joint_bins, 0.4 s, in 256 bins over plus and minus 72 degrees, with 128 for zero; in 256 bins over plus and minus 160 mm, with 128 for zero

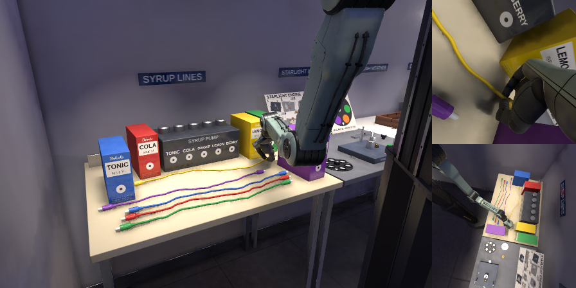R joints 71 17 78 -10 -56 -25, 245 -602 870, -37 -20 -91, 61 -79 -7, 0, tips 22 43 128, 25 65 129, 8 53 76, -14 50 69. Torso joints 767. Base. Camera 193 595 1364, 24 -91 -33, -97 -25 -1

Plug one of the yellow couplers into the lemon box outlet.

126 133 126 130 112 88 1 128 128 128 128 128 128 128 129 127 128 128 127 128 128 128 128
